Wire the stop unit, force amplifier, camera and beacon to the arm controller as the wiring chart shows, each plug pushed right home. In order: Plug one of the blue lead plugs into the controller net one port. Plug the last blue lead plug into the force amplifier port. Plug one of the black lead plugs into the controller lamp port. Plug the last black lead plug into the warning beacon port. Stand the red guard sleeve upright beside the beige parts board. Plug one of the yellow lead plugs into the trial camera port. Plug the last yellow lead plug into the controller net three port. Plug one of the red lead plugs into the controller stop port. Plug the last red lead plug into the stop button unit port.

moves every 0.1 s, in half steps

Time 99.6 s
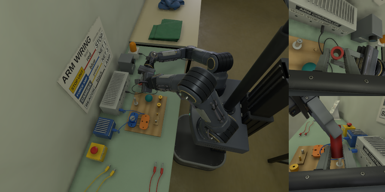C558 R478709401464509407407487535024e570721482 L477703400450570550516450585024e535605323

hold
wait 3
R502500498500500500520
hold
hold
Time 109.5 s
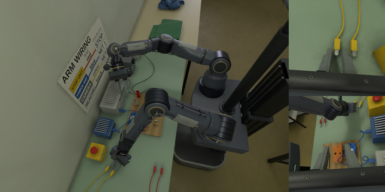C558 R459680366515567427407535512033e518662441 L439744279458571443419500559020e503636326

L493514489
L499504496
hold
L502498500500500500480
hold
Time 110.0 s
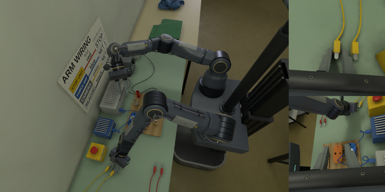C558 R459680366515567427407535512033e518662441 L438746277458571443419500559020e501638325

hold
hold
hold
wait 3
L502470502
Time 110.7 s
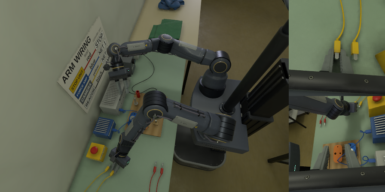C558 R459680366515567427407535512033e518662441 L438746277458571443419500559013e501638325

L503442503
L507422513495514497500e537442493
L513426520488528492500e542442505
L516440525483542488500e539452516
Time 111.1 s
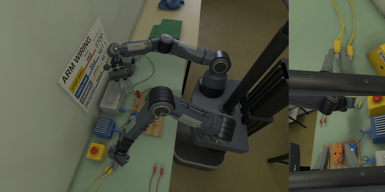C558 R459680366515567427407535512033e518662441 L439733280454570445426504567013e508627324

L518464527480546486500e531466518
L517480529480550486500
L515484529479550488500
L508484527479550490500
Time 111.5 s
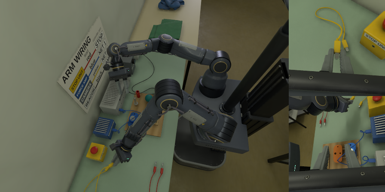C558 R459680366515567427407535512033e518662441 L441728284445568451450519584013e514621326

L503482530480550492500
L497484530478550495500
L490484529477550497500
L482484529477550499500
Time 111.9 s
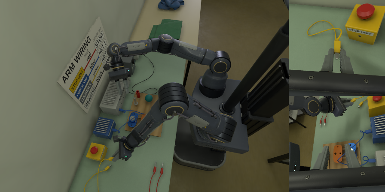C558 R459680366515567427407535512033e518662441 L441725290433564463483535592013e517617318

L478482530477550499500
L478482530476550501500
L480482531477552505500
L484484530479550507500e500504455
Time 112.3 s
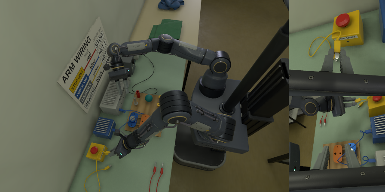C558 R459680366515567427407535512033e518662441 L436721297421558481519553583013e518617310

L486482528479552509500e502504454
L490482527480552511500
L498484527480550513500
L504482528481550515500
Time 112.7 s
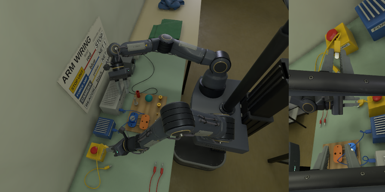C558 R459680366515567427407535512033e518662441 L434718303414551502541566563013e519617300

L511480528483552516500
L521480530484552518500
R503502497 L532480534486552520500
R513514476 L546482539488552519500
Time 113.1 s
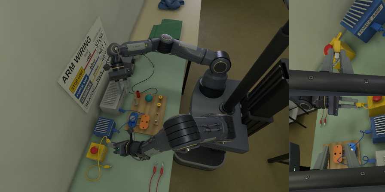C558 R459680366515567427407535512033e518662441 L437714309414542528551578537013e521618290

R522528452 L558482538490550521500e509502475
R530544427 L571482541491552523500e508502482
R534556414 L580482543493552522500e506502482
R533562410 L588484545495552522500
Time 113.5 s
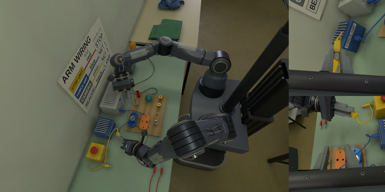C558 R464689352516567427407535512033e517667440 L451711317424533556547587513013e524618285

R527554420498500502500 L588486543495550524500
R520550436 L583486538497544521500
R514540452 L571486531498536517500
R507522476 L543490517498522511500
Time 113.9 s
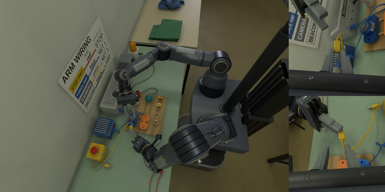C558 R468699339515567427407534512033e515672435 L466708324438525574537593499013e525619282

R505506493 L516496507499510504500
hold
hold
hold
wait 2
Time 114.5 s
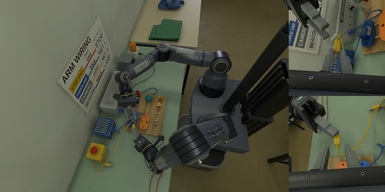C558 R468701337515567427407534512033e515673435 L469708325443524578534594496013e525619282

R504508489
R505518478502498498500
R507526470
R508524472502498500500
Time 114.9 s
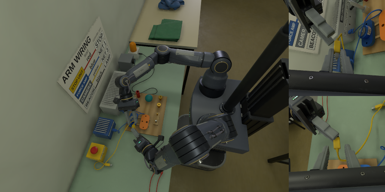C558 R469704333516567428407535511033e514674431 L469708325443524578534594496013e525619282

R508522473
R507518478
R506510488
hold
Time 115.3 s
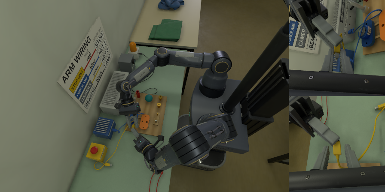C558 R470709328517567428407535511033e513676428 L469708325443524578534594496013e525619282

hold
R502498502500500500467
hold
hold
hold
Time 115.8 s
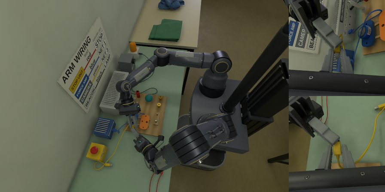C558 R470709328517568428407535511016e513676428 L469708325443524579534594496013e525619282

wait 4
L500498502500500500517
hold
hold
hold
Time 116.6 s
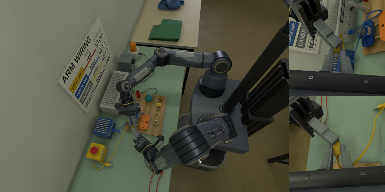C558 R470709328517567428407535511015e513676428 L469708325443524579534594496017e525619282

hold
hold
hold
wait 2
L520492481
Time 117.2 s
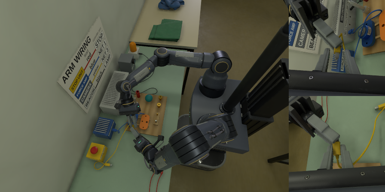C558 R470709328517567428407535511015e513676428 L469708325443524579534594496030e525619282

L529486456500496498500
L509490430500484490500
L475500419501472479500
L440512428502464471500
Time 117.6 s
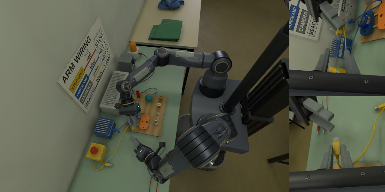C558 R470708328517567428407535511015e513676428 L468707310435530570544590502030e530616280

L420518445503458469500
L418522457505456466500
L428520463506456466503
L441520466511454467500
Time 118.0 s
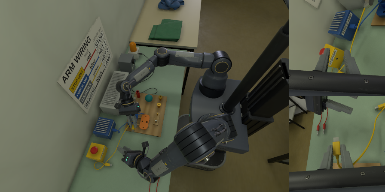C558 R470709328517567428407535511015e513676428 L453711302427542553559579519030e529616283

L454520471511454469500
L466520477514454470500
L477518479518454469495
L485520481520456473500
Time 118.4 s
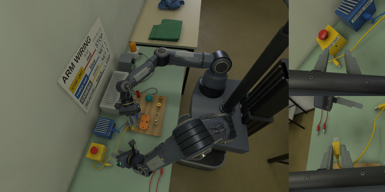C558 R470709328517567428407535511015e513676428 L445716296424556532564558550030e528615286

L491520479521456475500
L496522482523456476500e506508480
L500518484526456478500e515512458
L502518481526456480500e512516454
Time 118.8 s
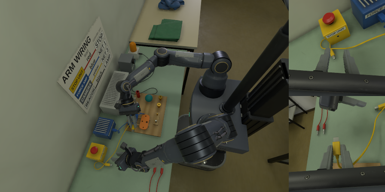C558 R470709328517567428407535511015e513676428 L444721292426564519551537578028e529616282

L498518482529456483500e501516469
L494518481529458485500e493518479
L491520479530458487500e488518484
L487528480532456488500e478524486
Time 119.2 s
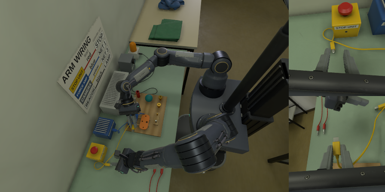C558 R470708328517567428407535511015e513676428 L442725288428569511527513595028e529619277

L484540483531458491500e469534489
L481548490519472494500e463540490
L485550495510486498500
L494532499502496500500
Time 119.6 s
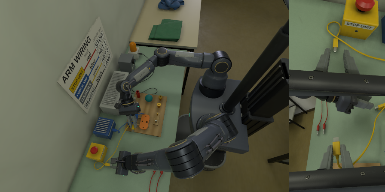C558 R470709328517567428407535511015e513676428 L438736285430571507510500600028e522627274

hold
hold
hold
L491512498500498500492
